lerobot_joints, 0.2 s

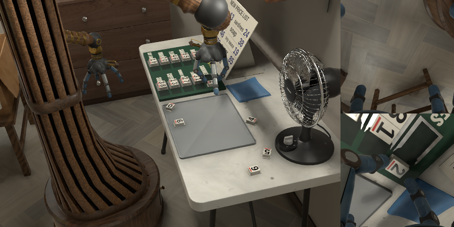R joints 45 63 -121 96 57 -66 89, 564 -170 793, 0 0 -100, 92 -38 0, 43, tips 0 -31 179, 145 0 158, 0 31 179, -145 0 158. L joints -1 -30 23 89 13 -62 64, 198 419 567, 0 0 -100, 0 -100 0, 195, tips 0 110 179, 110 0 179, 0 -110 179, -110 0 179. Torso joints 509. Base. Camera -242 -1572 1774, 31 75 -58, 90 -44 -8
{"right_j1.pos": 45.2, "right_j2.pos": 63.2, "right_j3.pos": -121.1, "right_j4.pos": 96.4, "right_j5.pos": 56.6, "right_j6.pos": -65.6, "right_j7.pos": 88.7, "right_grip.pos": 22, "right_thumb_x.pos": 0.0, "right_thumb_y.pos": -31.1, "right_thumb_z.pos": 178.5, "right_index_x.pos": 144.8, "right_index_y.pos": 0.1, "right_index_z.pos": 157.8, "right_middle_x.pos": 0.3, "right_middle_y.pos": 31.4, "right_middle_z.pos": 179.0, "right_ring_x.pos": -145.1, "right_ring_y.pos": -0.1, "right_ring_z.pos": 157.8, "left_j1.pos": -1.4, "left_j2.pos": -30.0, "left_j3.pos": 23.5, "left_j4.pos": 89.0, "left_j5.pos": 13.0, "left_j6.pos": -61.8, "left_j7.pos": 64.5, "left_grip.pos": 100, "left_thumb_x.pos": 0.0, "left_thumb_y.pos": 109.8, "left_thumb_z.pos": 178.8, "left_index_x.pos": 109.8, "left_index_y.pos": 0.0, "left_index_z.pos": 178.8, "left_middle_x.pos": 0.0, "left_middle_y.pos": -109.8, "left_middle_z.pos": 178.8, "left_ring_x.pos": -109.8, "left_ring_y.pos": 0.0, "left_ring_z.pos": 178.8, "t1.pos": 509.4, "forward.pos": 0.0, "left.pos": 0.0, "turn_left.pos": 0.0}

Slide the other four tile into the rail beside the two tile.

{"right_j1.pos": 47.1, "right_j2.pos": 65.2, "right_j3.pos": -122.6, "right_j4.pos": 98.7, "right_j5.pos": 57.3, "right_j6.pos": -64.9, "right_j7.pos": 86.8, "right_grip.pos": 22, "right_thumb_x.pos": 0.0, "right_thumb_y.pos": -31.4, "right_thumb_z.pos": 178.6, "right_index_x.pos": 146.2, "right_index_y.pos": 0.1, "right_index_z.pos": 157.4, "right_middle_x.pos": 0.3, "right_middle_y.pos": 31.5, "right_middle_z.pos": 179.1, "right_ring_x.pos": -145.8, "right_ring_y.pos": -0.1, "right_ring_z.pos": 157.9, "left_j1.pos": -1.3, "left_j2.pos": -30.0, "left_j3.pos": 23.5, "left_j4.pos": 89.3, "left_j5.pos": 13.0, "left_j6.pos": -61.9, "left_j7.pos": 64.5, "left_grip.pos": 100, "left_thumb_x.pos": 0.0, "left_thumb_y.pos": 109.8, "left_thumb_z.pos": 178.8, "left_index_x.pos": 109.9, "left_index_y.pos": 0.0, "left_index_z.pos": 178.8, "left_middle_x.pos": 0.0, "left_middle_y.pos": -109.9, "left_middle_z.pos": 178.8, "left_ring_x.pos": -109.8, "left_ring_y.pos": 0.0, "left_ring_z.pos": 178.8, "t1.pos": 508.5, "forward.pos": 0.0, "left.pos": 0.1, "turn_left.pos": 0.0}
